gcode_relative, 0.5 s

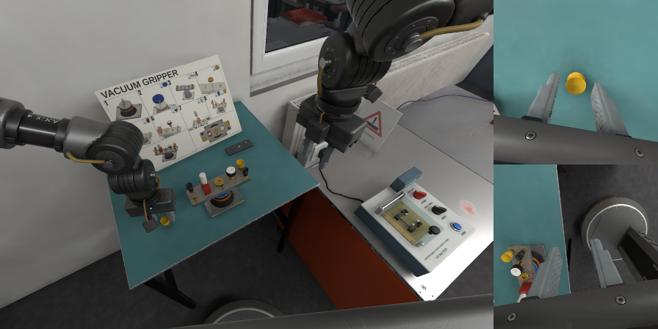R 419 -182 271, 0 0 -100, -82 -57 0, 36. L 417 212 40, 0 0 -100, -8 100 0, 40. Base. Camera 126 -7 623, 63 -5 -78, -9 -100 0

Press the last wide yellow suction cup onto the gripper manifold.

T2 G91 G1 X0.4 Y-0.5 Z-12.5
